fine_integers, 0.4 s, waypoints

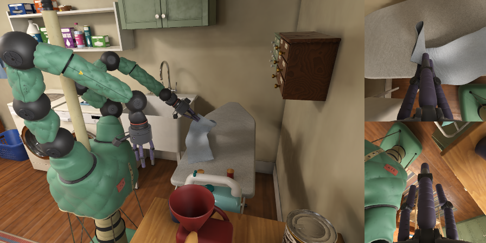R 358 -93 1054, 0 0 -100, 98 -18 0, 50. L 444 441 1000, 75 14 -64, 28 -95 12, 5. Camera 737 -728 1544, -29 86 -42, 95 30 -5
35834,-9346,105407,24045,20148,-26,5047,44388,44137,99956,-27975,-4731,-13202,480

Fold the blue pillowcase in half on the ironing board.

35835,-9323,105431,24043,20149,-15,5046,45223,41451,100022,-27188,97,-12447,0
